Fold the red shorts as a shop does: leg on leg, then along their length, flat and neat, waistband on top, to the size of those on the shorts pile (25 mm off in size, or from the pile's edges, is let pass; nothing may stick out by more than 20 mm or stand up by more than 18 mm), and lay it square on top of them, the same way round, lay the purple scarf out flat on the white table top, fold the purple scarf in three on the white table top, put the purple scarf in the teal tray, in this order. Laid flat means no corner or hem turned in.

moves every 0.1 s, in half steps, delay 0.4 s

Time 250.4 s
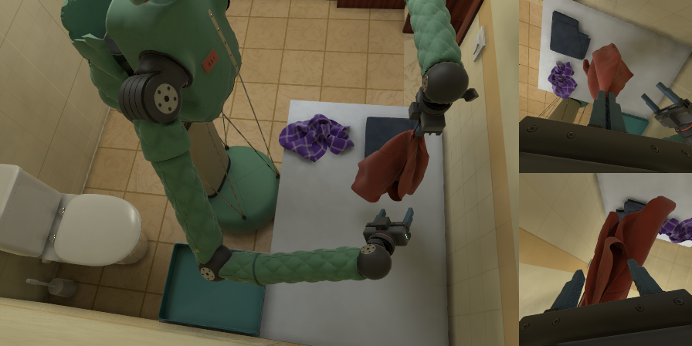C566 R568780335546549574418555515070e427806306 L578738376500600500495500400003e574708500

hold
hold
hold
hold
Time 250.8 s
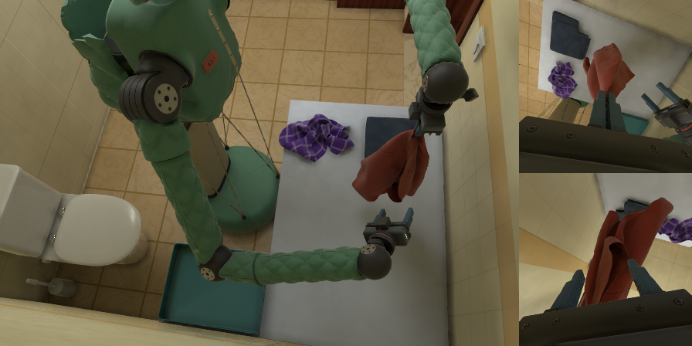C566 R568780335546549574418555515070e427806306 L578738376500600500495500400003e574708500

hold
hold
hold
hold
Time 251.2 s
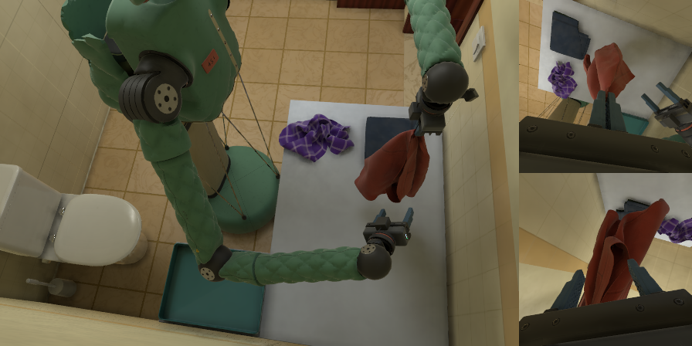C566 R568780335546549574418555515070e427806306 L578738376500600500495500400003e574708500

hold
hold
hold
hold
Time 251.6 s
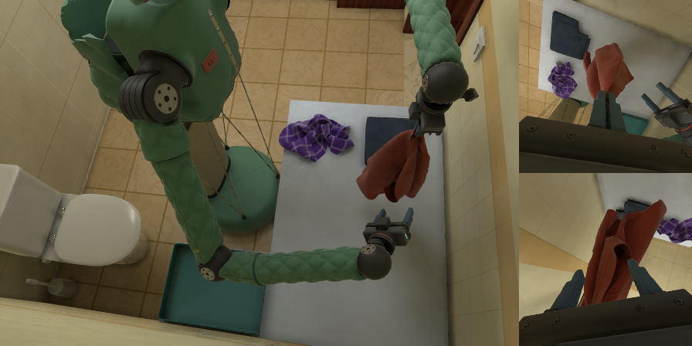C566 R568780335546549574418555515070e427806306 L578738376500600500495500400003e574708500

hold
hold
hold
hold
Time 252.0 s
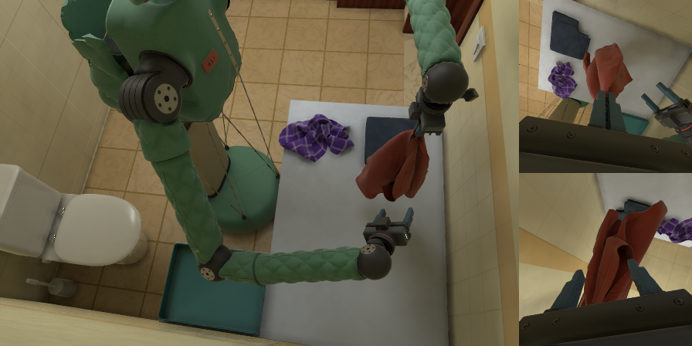C566 R568780335546549574418555515070e427806306 L578738376500600500495500400003e574708500

hold
hold
hold
hold
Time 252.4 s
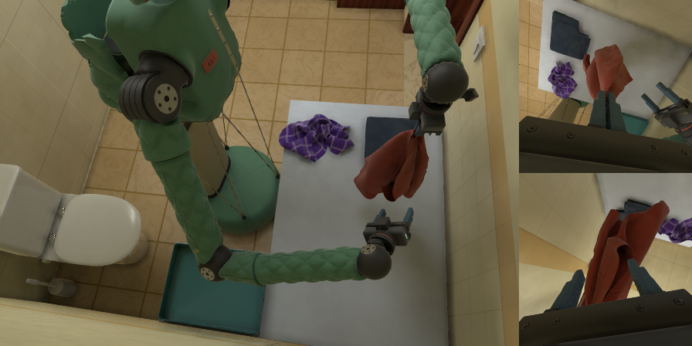C566 R568780335546549574418555515070e427806306 L578738376500600500495500400003e574708500

hold
hold
hold
hold
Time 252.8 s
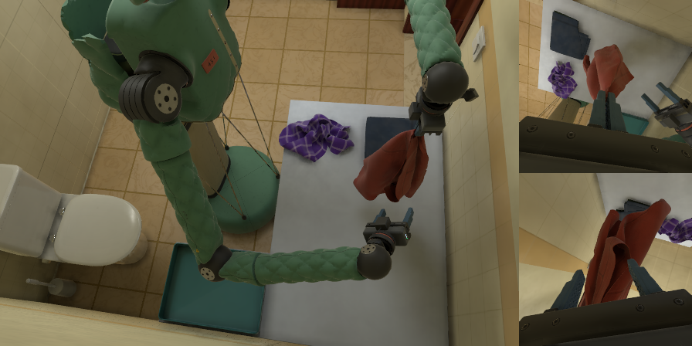C566 R568780335546549574418555515070e427806306 L578738376500600500495500400003e574708500

hold
hold
hold
hold
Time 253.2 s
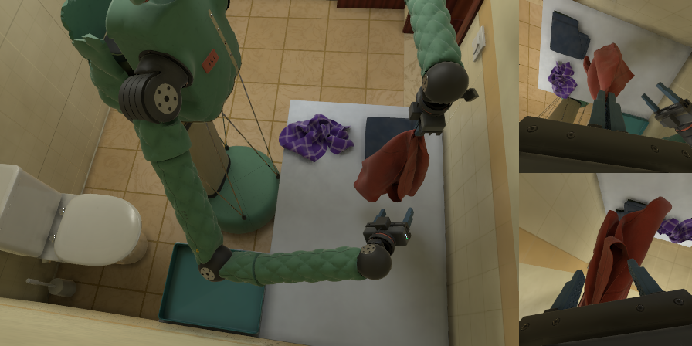C566 R568780335546549574418555515070e427806306 L578738376500600500495500400003e574708500

hold
hold
hold
hold
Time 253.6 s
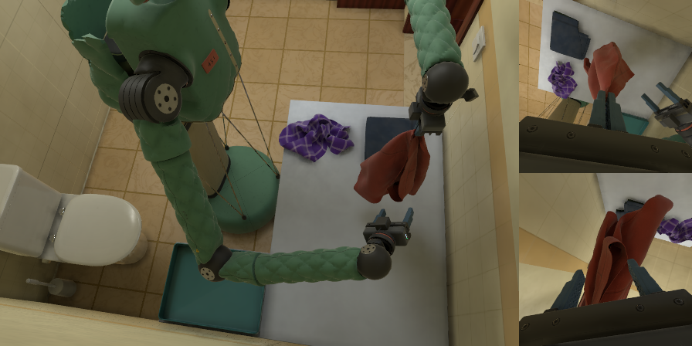C566 R568781335546549574418555515070e427806306 L578738376500600500495500400003e574708500

hold
hold
hold
hold
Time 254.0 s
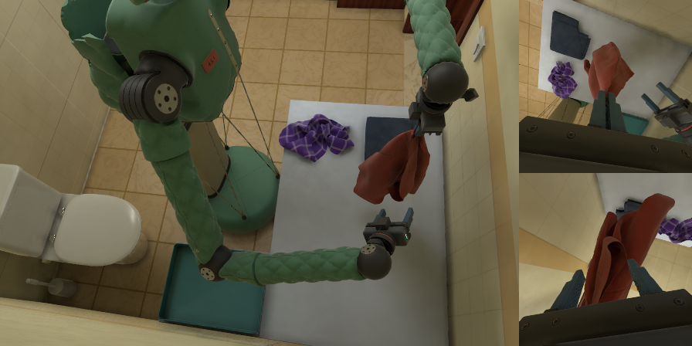C566 R568780335546549574418555515070e427806306 L578738376500600500495500400003e574708500

hold
hold
hold
hold
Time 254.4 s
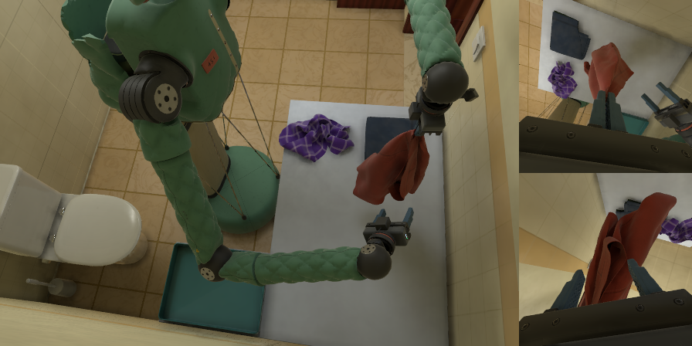C566 R568780335546549574418555515070e427806306 L578738376500600500495500400003e574708500

hold
hold
hold
hold
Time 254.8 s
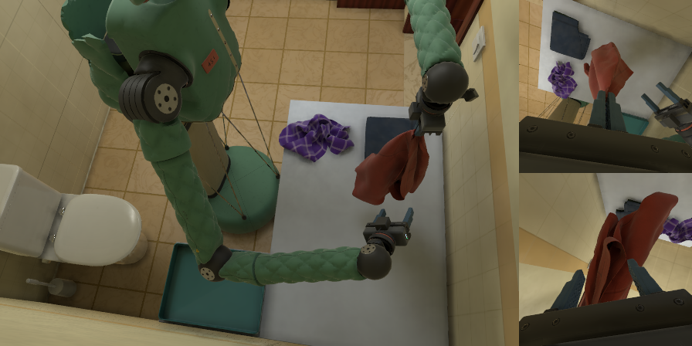C566 R568780335546549574418555515070e427806306 L578738376500600500495500400003e574708500

hold
hold
hold
hold
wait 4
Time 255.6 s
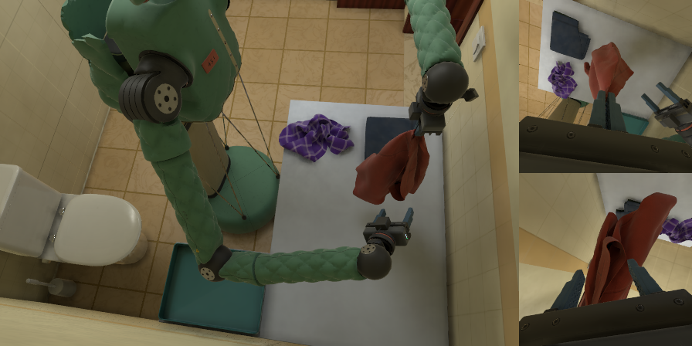C566 R568781335546549574418555515070e427806306 L578738376500600500495500400003e574708500

hold
hold
hold
hold
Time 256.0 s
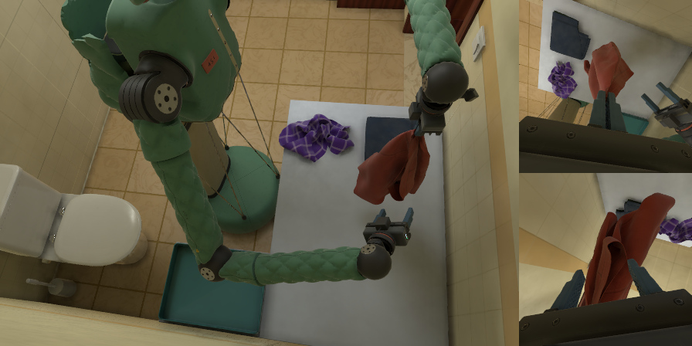C566 R568780335546549574418555515070e427806306 L578738376500600500495500400003e574708500

hold
hold
hold
hold
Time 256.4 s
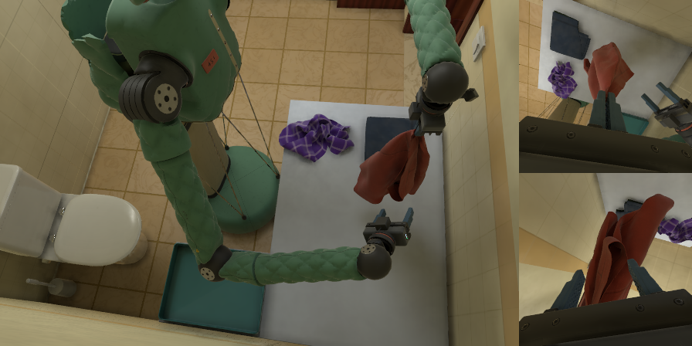C566 R568780335546549574418555515070e427806306 L578738376500600500495500400003e574708500

hold
hold
hold
hold
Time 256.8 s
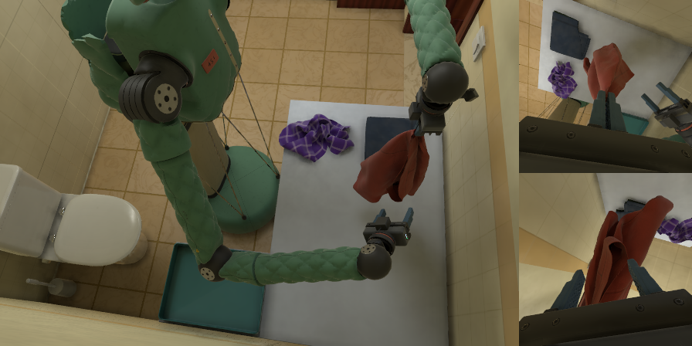C566 R568780335546549574418555515070e427806306 L578738376500600500495500400003e574708500

hold
hold
hold
hold
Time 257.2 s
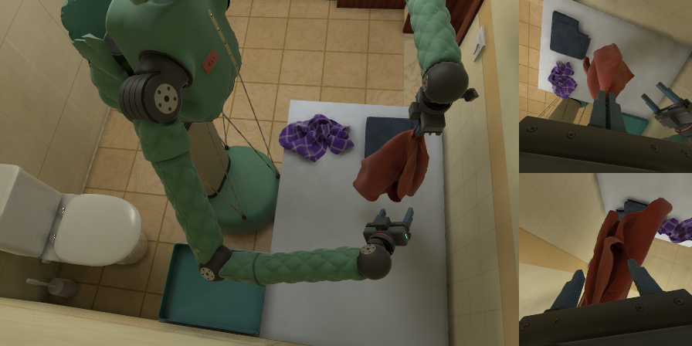C566 R568780335546549574418555515070e427806306 L578738376500600500495500400003e574708500

hold
hold
hold
hold
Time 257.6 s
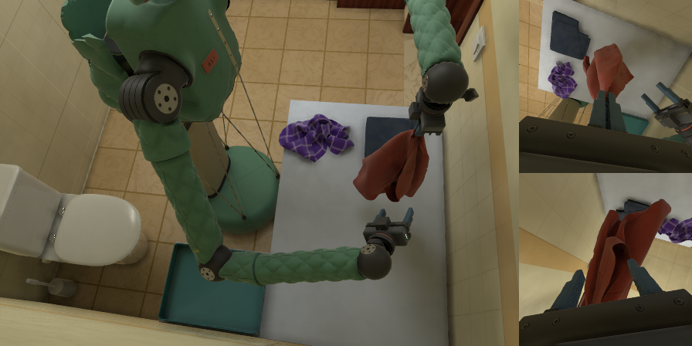C566 R568780335546549574418555515070e427806306 L578738376500600500495500400003e574708500

hold
hold
hold
hold
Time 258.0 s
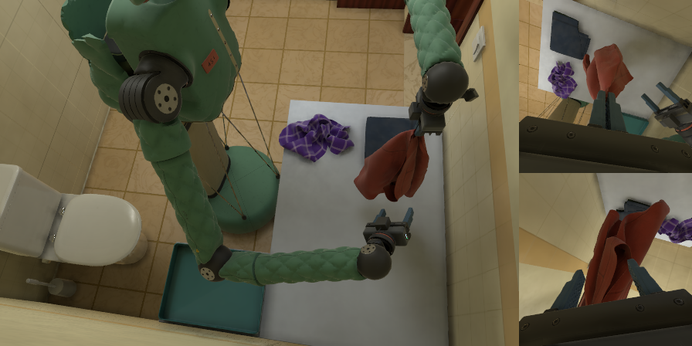C566 R568780335546549574418555515070e427806306 L578738376500600500495500400003e574708500

hold
hold
hold
hold
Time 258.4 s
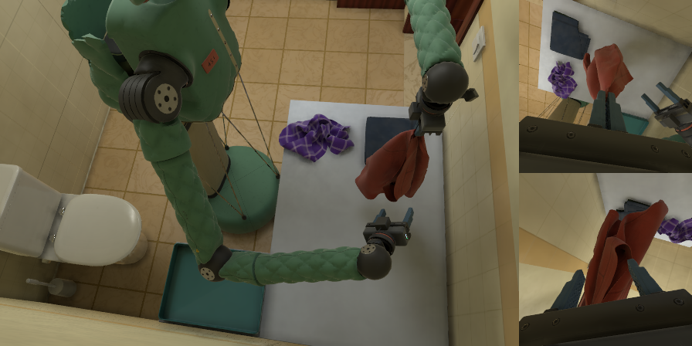C566 R568780335546549574418555515070e427806306 L578738376500600500495500400003e574708500

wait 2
R496496502501502503500
R495496504504504505505
R492496505505506508500
R492498505505508510503
R494498506507510512500
R494500506508512513500
R493500507508512513500
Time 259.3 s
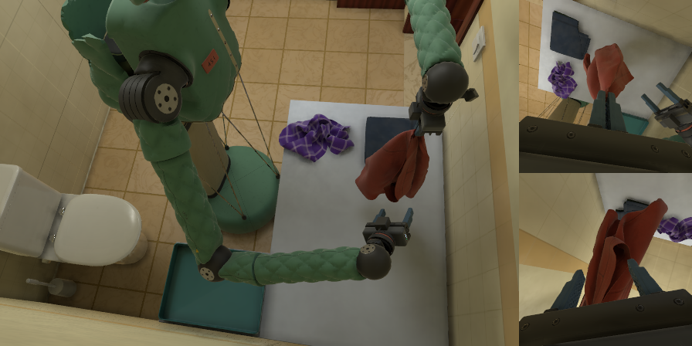C566 R568780335547549574417554517070e427806306 L578738376500600500495500400003e574708500

R493502507507510512500e510508511
R495502508507510512500
R497502508507512512503
R497502508507512514500
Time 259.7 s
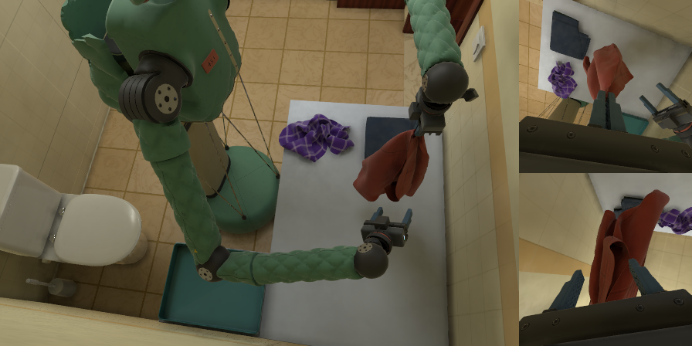C566 R567781335548549573415545525073e425807306 L578738376500600500495500400003e574708500

R496502509507510514505
R495504511508510513500
R496504509507512512500
R498504511507512512500
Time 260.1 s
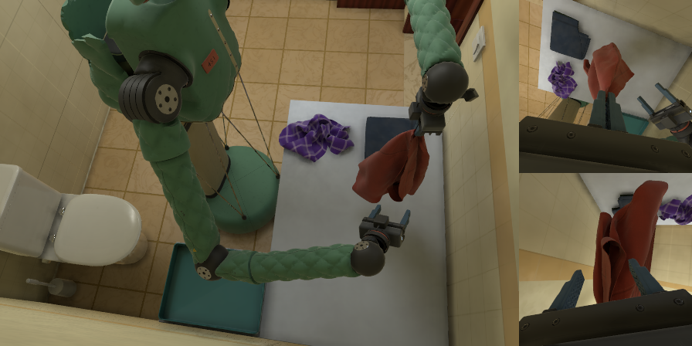C566 R566782336549550571413536535073e424808307 L578738376500600500495500400003e574708500

R500506512507510512500
R500508512508510513500
R500508512508512513503
R500508512506512513500
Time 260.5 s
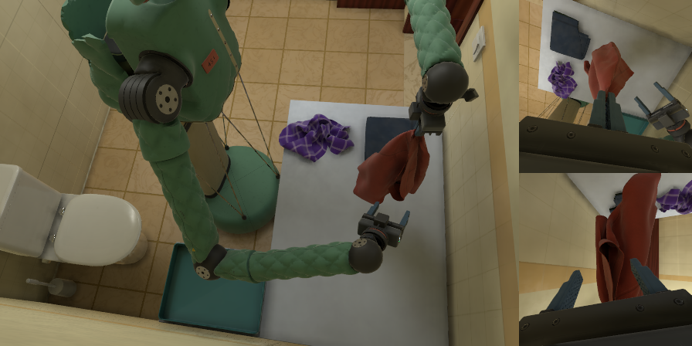C566 R565783338550550570414525544078e423809308 L578738376500600500495500400003e574708500

R500508512506510513500
R498506513507510512500
R499508516508512513500
R499508516508512513500
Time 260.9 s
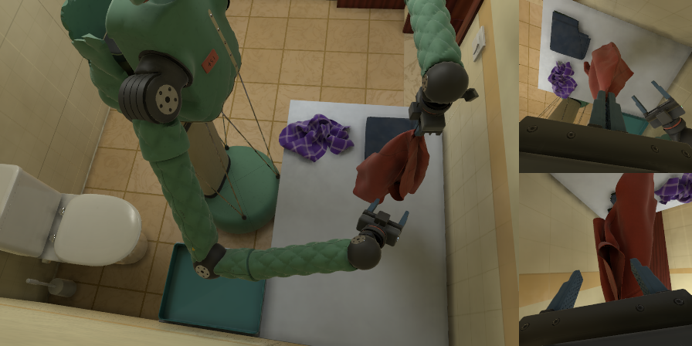C566 R566786340551551569416514552081e422810309 L578738376500600500495500400003e574708500

R499510516507510512504
R501512517507510512500
R501512520507510512500
R506514523505508508500
